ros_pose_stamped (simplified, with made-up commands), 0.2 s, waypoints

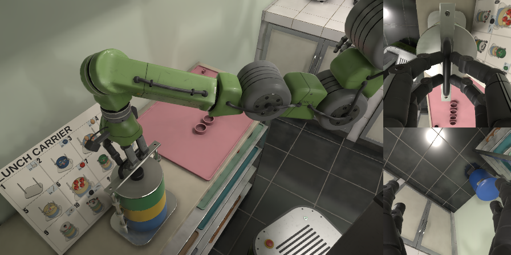R 409 -397 201, 0 0 -100, 42 91 0, 126, tips 18 -74 147, 18 74 147, -18 74 147, -18 -74 147. L 308 660 293, 0 1 -100, 92 40 0, 5, tips 19 10 146, 18 -11 146, -18 -11 146, -18 10 146. Base. Camera -148 760 859, 59 -37 -72, -53 -85 0
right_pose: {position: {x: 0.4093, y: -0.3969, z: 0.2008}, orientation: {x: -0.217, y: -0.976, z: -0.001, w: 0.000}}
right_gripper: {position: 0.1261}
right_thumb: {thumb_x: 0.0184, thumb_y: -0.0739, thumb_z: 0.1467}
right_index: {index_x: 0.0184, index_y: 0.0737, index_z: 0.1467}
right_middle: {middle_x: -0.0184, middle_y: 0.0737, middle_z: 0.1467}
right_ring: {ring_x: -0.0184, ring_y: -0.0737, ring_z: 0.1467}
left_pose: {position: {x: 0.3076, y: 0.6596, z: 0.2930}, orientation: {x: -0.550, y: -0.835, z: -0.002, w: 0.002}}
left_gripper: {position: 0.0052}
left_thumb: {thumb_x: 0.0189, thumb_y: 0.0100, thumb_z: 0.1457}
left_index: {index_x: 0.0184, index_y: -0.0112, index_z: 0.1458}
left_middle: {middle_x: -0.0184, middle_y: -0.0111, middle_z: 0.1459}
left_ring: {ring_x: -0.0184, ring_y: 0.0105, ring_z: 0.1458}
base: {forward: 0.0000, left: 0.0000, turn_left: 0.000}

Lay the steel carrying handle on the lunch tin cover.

right_index: {index_x: 0.0184, index_y: 0.0736, index_z: 0.1467}
right_middle: {middle_x: -0.0184, middle_y: 0.0736, middle_z: 0.1467}
right_ring: {ring_x: -0.0184, ring_y: -0.0736, ring_z: 0.1467}
left_pose: {position: {x: 0.3082, y: 0.6599, z: 0.2910}, orientation: {x: -0.550, y: -0.835, z: -0.002, w: 0.002}}
left_gripper: {position: 0.0000}
left_thumb: {thumb_x: 0.0193, thumb_y: -0.0050, thumb_z: 0.1387}
left_index: {index_x: 0.0174, index_y: 0.0117, index_z: 0.1338}
left_middle: {middle_x: -0.0194, middle_y: 0.0119, middle_z: 0.1339}
left_ring: {ring_x: -0.0194, ring_y: -0.0125, ring_z: 0.1338}
base: {forward: 0.0002, left: -0.0001, turn_left: 0.000}
